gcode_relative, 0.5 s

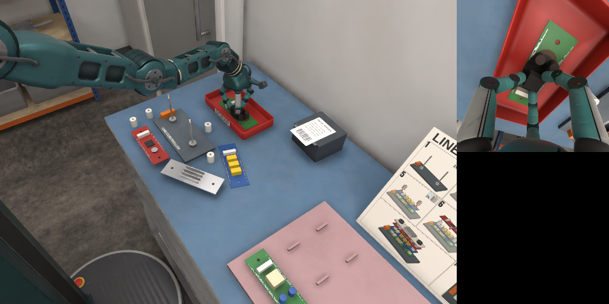R 668 126 28, 0 0 -100, -100 2 0, 34, tips 0 -23 152, 23 13 152, -22 13 152. Base. Camera 144 -613 790, 37 56 -74, 83 -56 -1

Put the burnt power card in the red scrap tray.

G91 G1 X-0.3 Y0.0 Z38.4 A0.0 B0.0 C0.0 S42.9
M100 (thumb) 0.0 -5.2 0.0
M100 (index) 2.8 1.2 -0.2
M100 (middle) -2.5 1.6 -0.1
